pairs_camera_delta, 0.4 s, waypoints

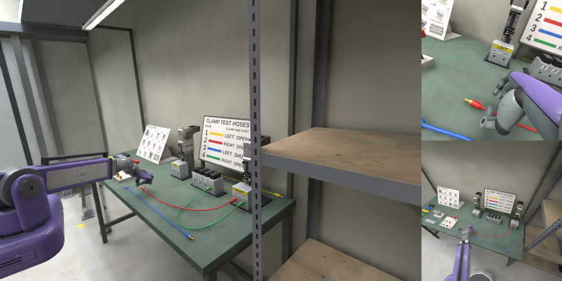R -392 259 1317, -17 84 52, 79 -20 58, 11, tips 17 26 104, 17 69 105, 6 36 86, -9 31 79, -19 33 70. Base. Camera 586, -6 -97 -24

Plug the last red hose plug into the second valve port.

position x=-17 y=+31 z=+32 rotation rx=-0.1 ry=-0.1 rz=+0.2 thumb thumb_x=+0 thumb_y=+0 thumb_z=+0 index index_x=+0 index_y=+0 index_z=+0 middle middle_x=+0 middle_y=+0 middle_z=+0 ring ring_x=+0 ring_y=+0 ring_z=+0 little little_x=+0 little_y=+0 little_z=+0
